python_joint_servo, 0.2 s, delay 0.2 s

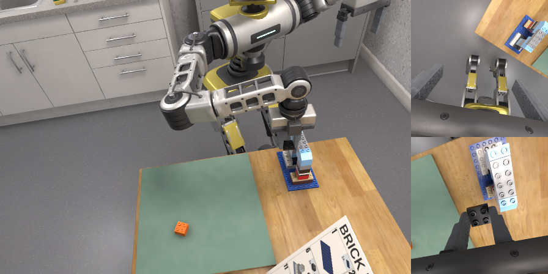R joints 91 41 -79 103 -87 102 -89, 434 -159 180, 0 -1 -100, 47 88 -1, 31. L joints 131 30 -91 92 -53 107 -117, 370 105 386, 0 0 -100, -9 -100 0, 110. Torso joints 320. Base. Camera 851 -563 823, -65 25 -72, 48 87 -13
right.servo_j([1.584, 0.708, -1.374, 1.804, -1.518, 1.773, -1.555])
right.gripper.move(0.031)
left.servo_j([2.286, 0.518, -1.589, 1.613, -0.918, 1.860, -2.048])
left.gripper.move(0.110)
torso.move(0.320)
base.move(0.000, 0.000, 0.000)

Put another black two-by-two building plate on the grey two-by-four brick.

right.servo_j([1.595, 0.557, -1.395, 1.785, -1.511, 1.755, -1.470])
right.gripper.move(0.000)
left.servo_j([2.282, 0.522, -1.591, 1.622, -0.921, 1.852, -2.045])
torso.move(0.324)
